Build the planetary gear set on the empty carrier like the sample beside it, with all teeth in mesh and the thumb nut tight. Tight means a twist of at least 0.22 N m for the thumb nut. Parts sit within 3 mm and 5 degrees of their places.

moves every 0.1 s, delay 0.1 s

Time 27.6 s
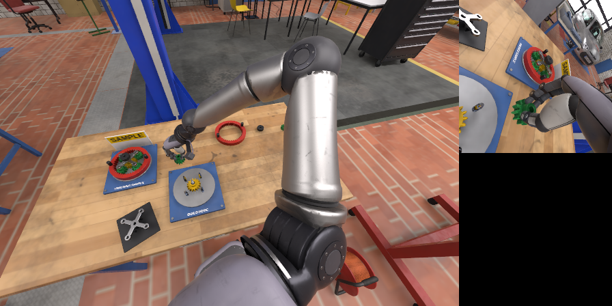C554 R456620329502600500400502508012t513526604i520548604m505551605r492536547e538535316 E465554

R549505445500459501500t501514496
R540508454499470500500i499495498
R529510467499479500500t500513496
R517508480499488499500t500511497i499496499
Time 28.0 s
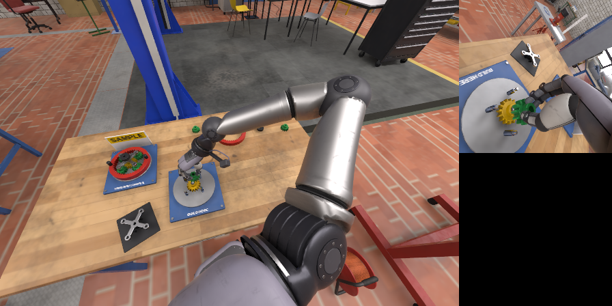C554 R472622312500600502408500460012t513526604i520549605m506552605r492536547e559549317 E465554

Rt500508497i499497499m500494497
R502502496t499506499i499498500m500495498
hold
Rt499508498
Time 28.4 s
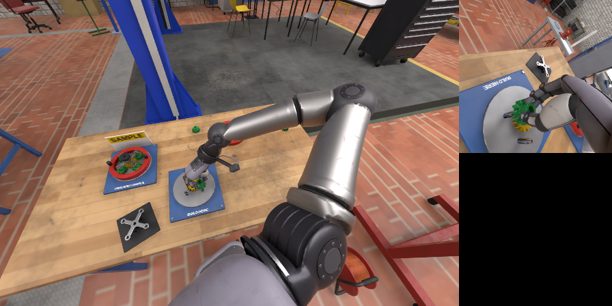C554 R476624307500600501413501451012t513525604i520549605m506552605r492536547e563552316 E465554

Rt500508498i500499499
Rt500505498m499496498
Rt500504499i500500499m499497499r500500501
R499500500r500499502
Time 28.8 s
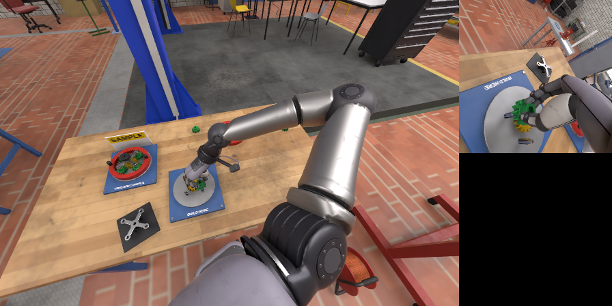C554 R476624307500600501413501451013t512525604i520549605m506552605r492536547e563552316 E465554

Rt500508498i500498500m500495498
Rt501510497i500497499m500494497r500500501
Rt501511497m500493497r500501499
Ri499496499
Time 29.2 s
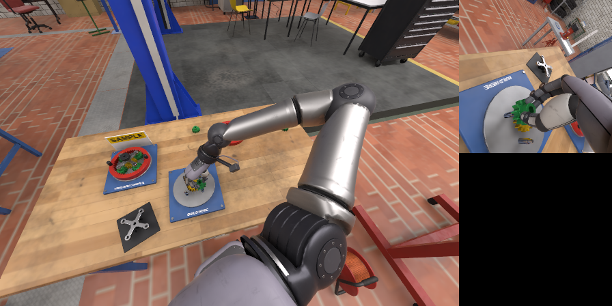C554 R476624308500600501413501451013t513525604i520549605m505552605r492535549e562552317 E465554

Rt500510497
Rr500500499
R499503499500501500500
R500508498
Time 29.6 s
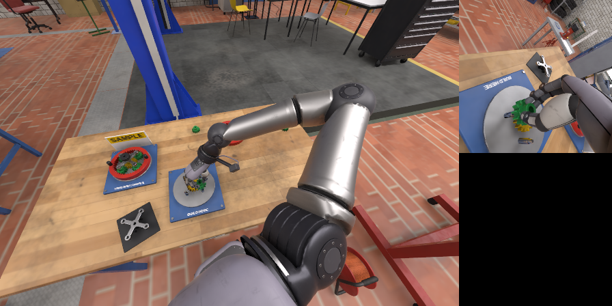C554 R476624308500600501413501451012t513526604i520549605m505552605r492536548e562552317 E465554

R500514498500502500500
R500517499t500509498i500497500
R500519499m500494498
R500519499t500508498i500497499
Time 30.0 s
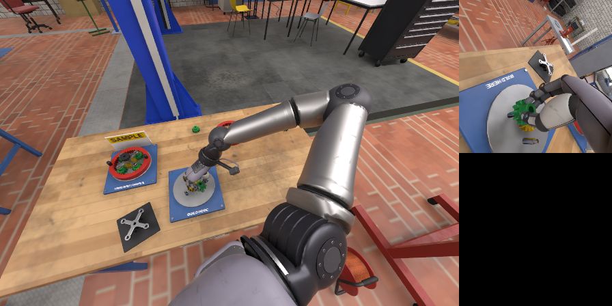C554 R476628307500600501412501452012t513526604i520549605m505552605r492536547e561552317 E465554

R500519499501500500500t499507498i499498499
R500519500t499505498i499499499m500495498
R500515500t499503499i499500500m500496499r500499501
R500509500r500499502
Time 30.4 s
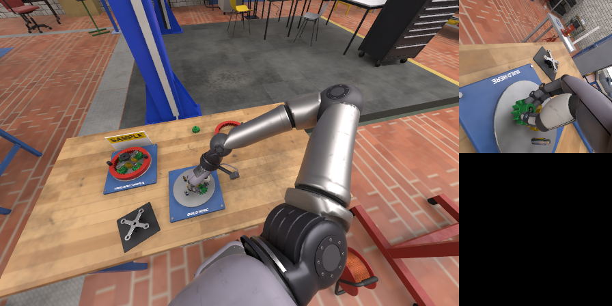C554 R476634307500600501412501452013t513525604i520549605m506552605r492536547e559553319 E465554

R500504500t500506499r500499503
Ri500498499m499495498r500500502
Rt500507498r500501500
Ri500497499
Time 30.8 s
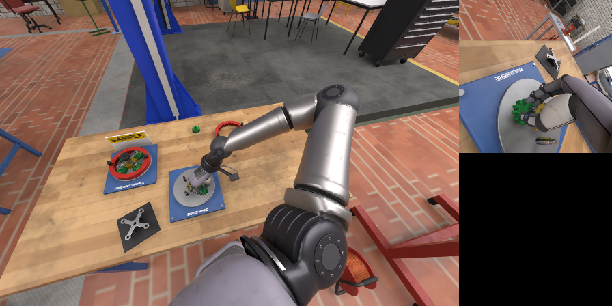C554 R476637308500600501412501452013t513525604i520550605m505552605r492535550e558554320 E465554

Rt500505499i500498500m500496499r500500499
R499500500t500502500i500499500m500499500r500499500
R499498500t500499500i500501500m500501500r500499501
R499490500t500498500i500503500m500502500e507501497
R499479503500502500500t500496500i500504500m500503500
R496467514500507500500t500495500i500505500m500504500
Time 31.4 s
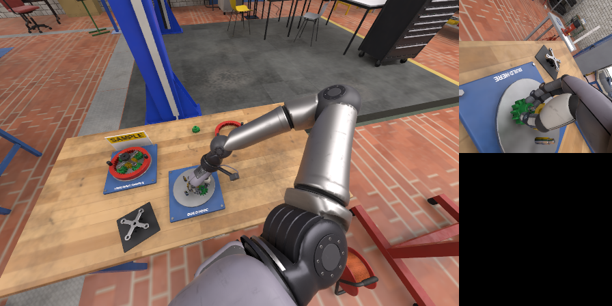C554 R476635308500600501412501452016t513524604i520551605m505554606r492535550e559554319 E465554

R493462528500513500500t500488500i500514500m500512500r500499503
R488466547500520500500t500484500i500519500m500517500r500499504
R485474564500527500500t500488500r500499504
R484485575500533500500t500493500r500500503
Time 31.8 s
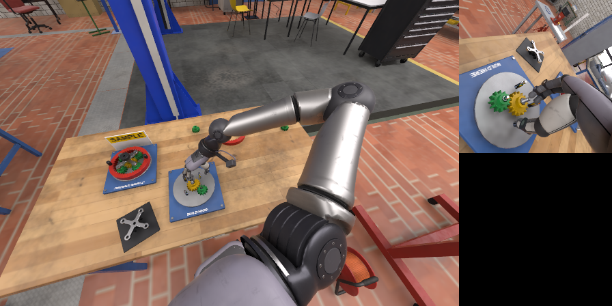C554 R474623318500600501406501467043t513511605i520567606m505567606r492534553e562551317 E465554

R483493580500537500500
R483497581500539500500
R482498582500541500500e460485508
R482498582501542500500e453486508
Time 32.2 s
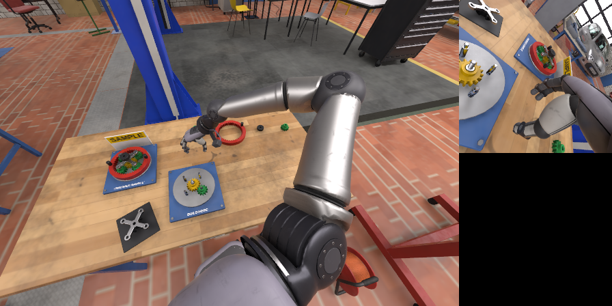C554 R469621344501600500400501508053t512507605i520572605m505572606r492534555e555546318 E465554

R482500582501541500500
R482503582501540500500
R482507581501537500500
R483517575502533500500
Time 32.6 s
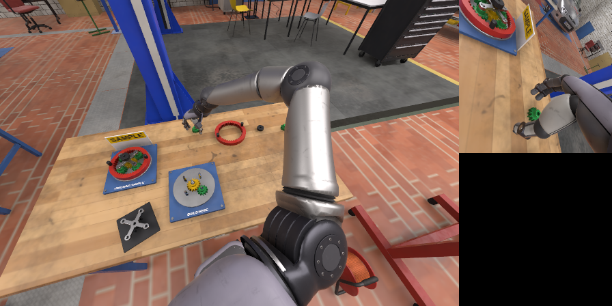C554 R463621371501600499415502552053t513507605i520572605m505572606r492534555e539544321 E465554

R485526565502528500500
R489532545502521500500
R493531526501514500500
R496522511
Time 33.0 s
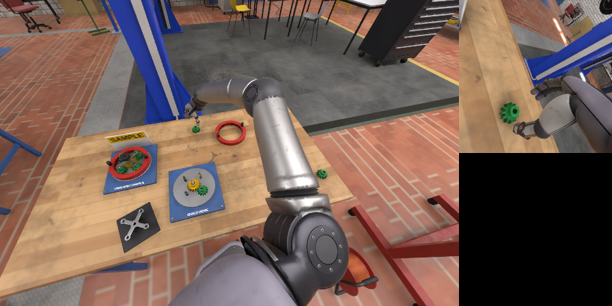C554 R459630391501600499435502576053t513507605i520572605m505572606r492534555e521553324 E465554

R499512503501503500500
hold
hold
hold
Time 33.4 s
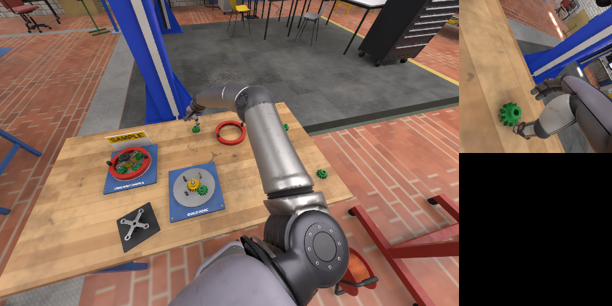C554 R458634394501600499438501578053t513507605i520572605m505572606r492534555e516558325 E465554

hold
R500506496t500508500i500492500m500491500
R500512494t500512500i500488500m500488500
R500516494t500512500i500488500m500488500
R500516495t500511500i500488500m500487500
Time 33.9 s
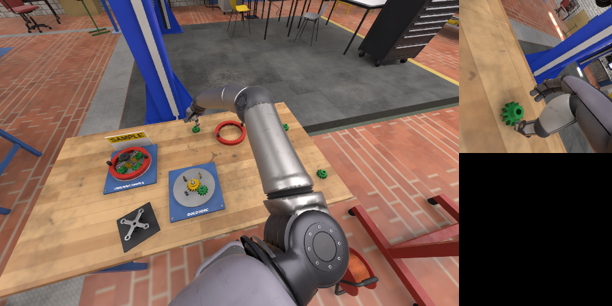C554 R458636393501600499438501578041t513512605i520566606m505566606r492534555e516558325 E465554

R500514496t500510500i500491500m500494500
R500510497t500509500m500493499
Rt500504500i500495500m500496499
Rt500500499i500498499m500497499
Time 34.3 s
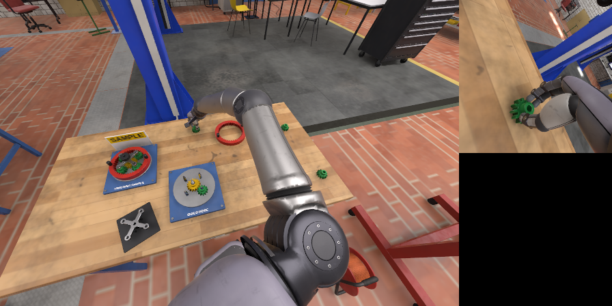C554 R458641392501600499438501578018t513524605i520554606m505555606r492534555e515560325 E465554

R500500499t501506498i499496499m500496499
Rt501512496i499494498m500495498r500500497
Rt501511497i499495499
Rt501511496
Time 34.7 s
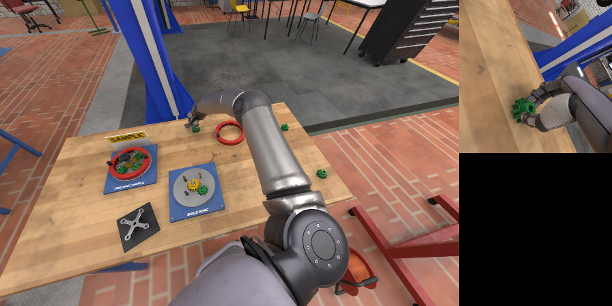C554 R458641392501600500438501578015t512525604i520552605m505552605r492534555e515561325 E465554

Rt501512496i499494498m500495498r500500498
Rt501509497i499495498m500496498r500500498
Rt501510497m500495498r500500498
Rt501511497r500500498
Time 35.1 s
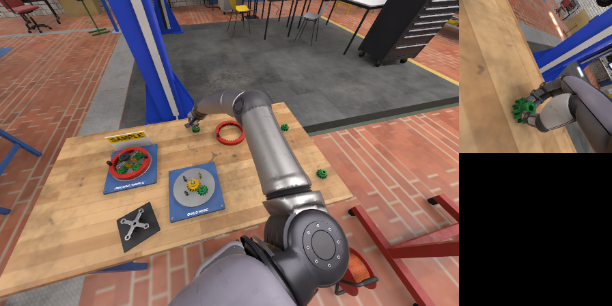C554 R458641392501600500438501578013t513526604i520552605m505552605r492534551e515561325 E465554

R500496499r500500498
R500492499i499494499r500501498
R500486500t501512497m499494498r500501498
R500481499i499494498
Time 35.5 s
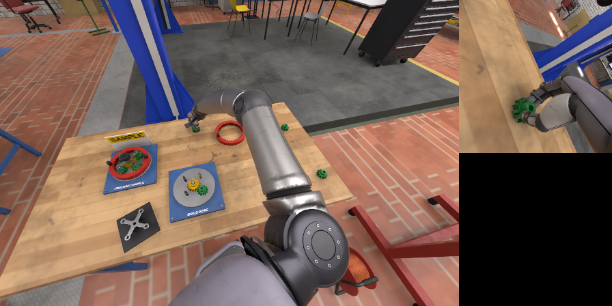C554 R459641392501600499438501578013t513526604i520552605m505553605r492534549e515560325 E465554

R500484499t501512496r500501499
R500490499m500493497
Rt501513496i499494498
hold
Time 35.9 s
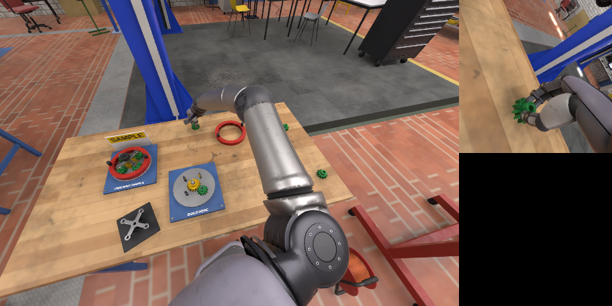C554 R459636392501600499438501578013t513526604i520551605m505552605r492536547e516557325 E465554

hold
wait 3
R500498498
hold
hold
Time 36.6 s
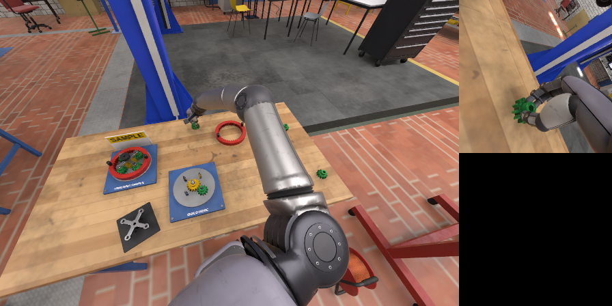C554 R459636392501600499438501578013t513526604i520551605m505552605r492536547e516557324 E465554

hold
hold
R500488496500498500500
R500476491500494500500
R501464475500488500500
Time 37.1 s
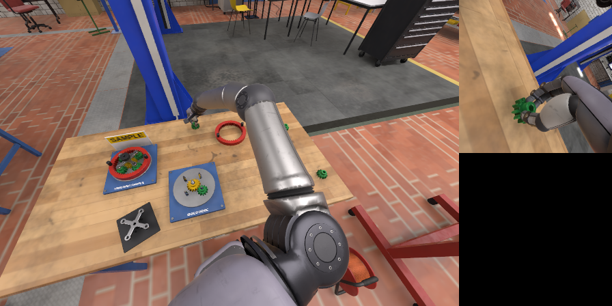C554 R459634392501600499437501578013t513526604i520551605m505552605r492536547e517557324 E465554

R503459457500481500500
R504465436500473500500e547463490
R505474420500467500500e553471489
R504485411500463500500e552484491
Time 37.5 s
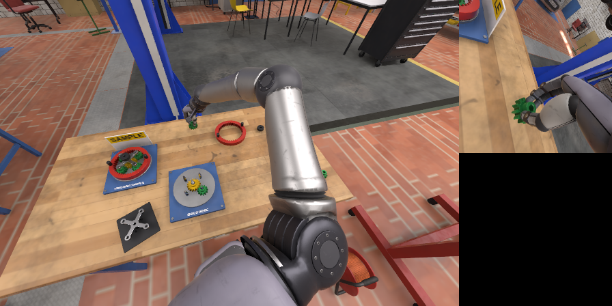C554 R460623378501600500421501562013t513526604i520551605m505552605r492536547e526545322 E465554

R502493407500460500500
R501498406499458500500
R501500405499458500500
R503500407499459500500t500513496
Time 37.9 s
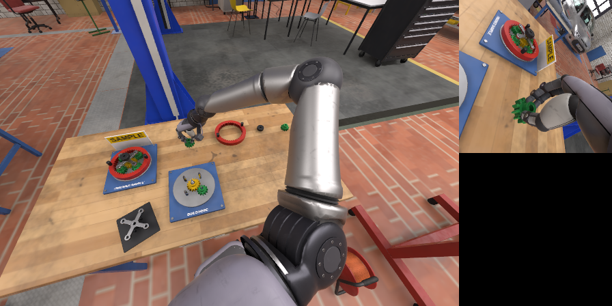C554 R461621348501600501402501521013t513526604i520551605m505552605r492536547e542541319 E465554

R504499410500461500500
R504500414499465500500
R503503419499471500500
R503507434499478500500e496501502
